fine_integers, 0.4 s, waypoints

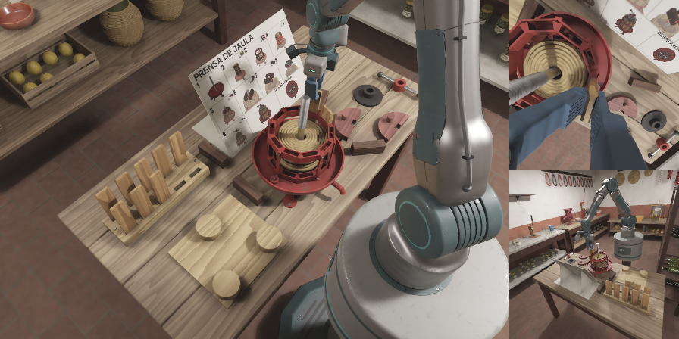R 451 -276 255, 0 0 -100, 26 -97 0, 11. Base. Camera 98 430 1029, 35 -43 -83, -79 -62 -1
45067,-27587,25522,-31149,-4050,44,1089,0,0,0

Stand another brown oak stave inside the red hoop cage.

44989,-27526,23539,-31151,-4052,23,0,-2,2,0
